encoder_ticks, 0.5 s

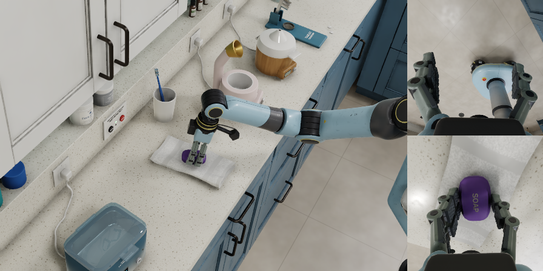R joints 32 38 79 33 -102 11, 527 -522 33, 15 -6 -99, -32 -95 0, 49. L joints 48 0 55 0 -101 0, 616 241 -24, 0 0 -100, 0 -100 0, 104. Torso joints 446. Camera 965 681 1430, -25 -65 -71, -96 27 9
2413,2481,2945,2421,891,2170,49,2599,2048,2675,2047,894,2048,104,446

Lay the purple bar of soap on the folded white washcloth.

2410,2478,2937,2418,901,2167,44,2600,2047,2673,2047,895,2048,104,446
